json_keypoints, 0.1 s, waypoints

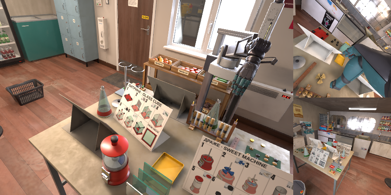R 734 230 443, 0 0 -100, 100 0 0, 93, tips 15 -10 122, 21 103 119, 4 105 123, -13 105 119, -28 101 98. Base. Camera 1629 268 845, -68 -48 -55, -61 79 7
{"arm": {"points": [733.4, 230.5, 563.2, 677.0, 230.1, 443.1, 790.1, 230.1, 443.3], "thumb": [14.8, -9.7, 122.0], "index": [21.3, 103.4, 119.1], "middle": [3.9, 105.1, 122.9], "ring": [-12.5, 105.4, 119.5], "little": [-28.3, 101.5, 98.4]}, "base": [0.0, 0.0, 0.000]}

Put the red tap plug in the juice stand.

{"arm": {"points": [733.5, 228.7, 563.5, 677.0, 228.6, 443.5, 790.1, 228.6, 443.6]}, "base": [4.8, -9.7, -0.081]}
